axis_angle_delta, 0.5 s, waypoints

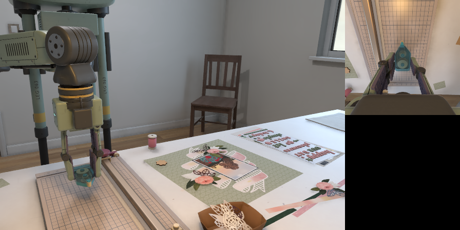R 804 -96 824, 0 0 -100, 2 -100 0, 37. Camera 1336 -181 1085, -84 47 -27, 48 88 1

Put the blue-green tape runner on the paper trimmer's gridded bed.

position: 0.1 -1.5 -3.9; rotation: -0.87 0.49 -0.09 0.2; gripper: 3.1
